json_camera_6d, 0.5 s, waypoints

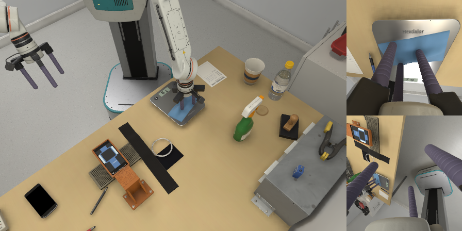R -477 -135 997, 31 76 57, -94 33 7, 116. L 59 -60 1171, 7 48 88, -55 75 -37, 51. Camera 980, -3 -55 -83
{"right": {"position": [-0.477, -0.135, 0.997], "rotation": [0.134, 0.561, -0.817, -0.941, 0.332, 0.073], "gripper": 0.116}, "left": {"position": [0.059, -0.060, 1.171], "rotation": [0.833, 0.456, -0.312, -0.549, 0.750, -0.369], "gripper": 0.051}}

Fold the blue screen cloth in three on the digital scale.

{"right": {"position": [-0.477, -0.135, 0.997], "rotation": [0.134, 0.561, -0.817, -0.941, 0.331, 0.073], "gripper": 0.116}, "left": {"position": [0.061, -0.053, 1.171], "rotation": [0.836, 0.453, -0.310, -0.539, 0.782, -0.311], "gripper": 0.032}}
